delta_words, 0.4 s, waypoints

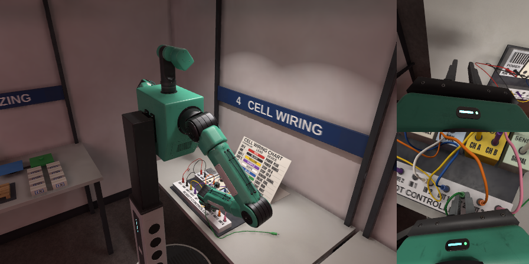R 79 1026 1191, 22 86 46, 90 0 -43, 12. L -65 897 1820, 0 100 0, 55 0 -83, 27. Base. Camera 1089, 0 42 91, 100 1 0

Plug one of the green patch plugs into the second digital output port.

R down 1 tipnear 1 open 15 L right 0 B500500500
